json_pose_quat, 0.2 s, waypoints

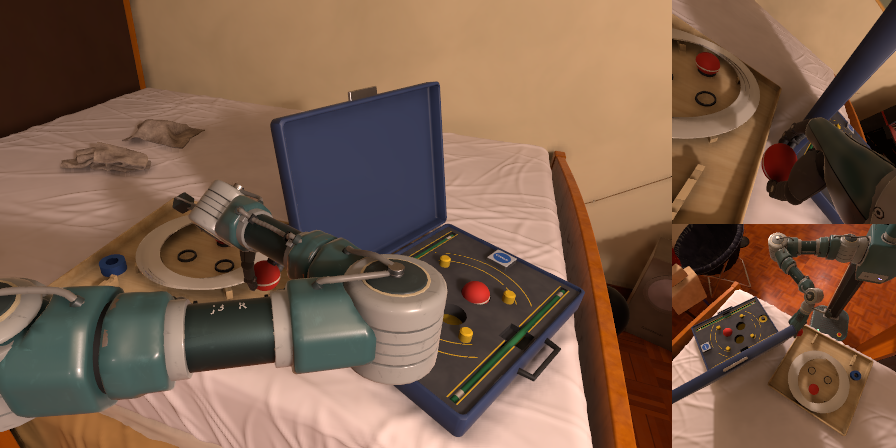R 461 -308 128, 2 -1 -100, 90 -45 2, 53, tips 16 13 124, 24 81 126, 6 81 125, -10 42 57, -22 42 52. Base. Camera -179 -452 648, 85 2 -53, 5 -100 4
{"arm": {"position": [0.461, -0.308, 0.128], "rotation": [0.007, 0.850, 0.527, 0.005], "gripper": 0.053, "thumb": [0.016, 0.013, 0.124], "index": [0.024, 0.081, 0.126], "middle": [0.006, 0.081, 0.125], "ring": [-0.010, 0.042, 0.057], "little": [-0.022, 0.042, 0.052]}, "base": [0.000, 0.000, 0.000]}

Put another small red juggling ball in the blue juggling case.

{"arm": {"position": [0.442, -0.361, 0.131], "rotation": [-0.002, 0.850, 0.526, 0.001], "gripper": 0.039, "thumb": [0.015, 0.020, 0.124], "index": [0.024, 0.078, 0.126], "middle": [0.006, 0.076, 0.125], "little": [-0.021, 0.041, 0.053]}}
